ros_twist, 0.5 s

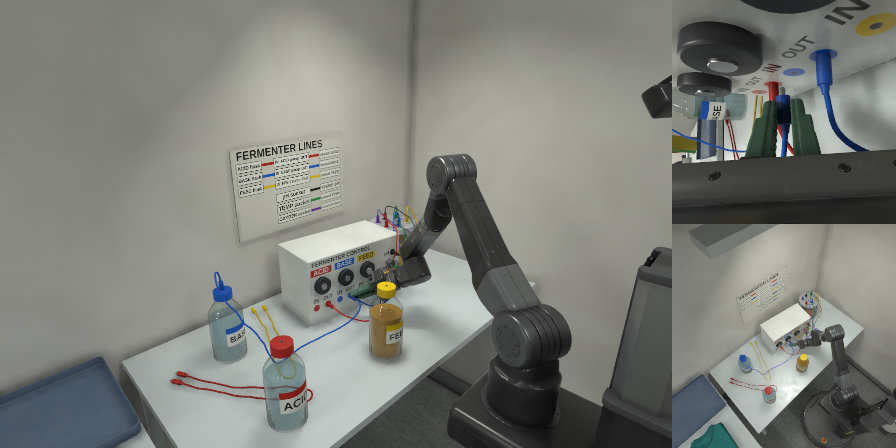R 643 -58 854, 68 60 -42, -2 -55 -83, 12. Base. Camera -205 795 1537, 70 -64 -33, -68 -73 -3

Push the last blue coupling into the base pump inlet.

twist: {linear: {x: 0.033, y: 0.026, z: -0.039}, angular: {x: 0.05, y: -0.03, z: -0.09}}
gripper: {position: 0.000}
cmd_vel: {linear: {x: 0.000, y: 0.000}, angular: {z: 0.000}}
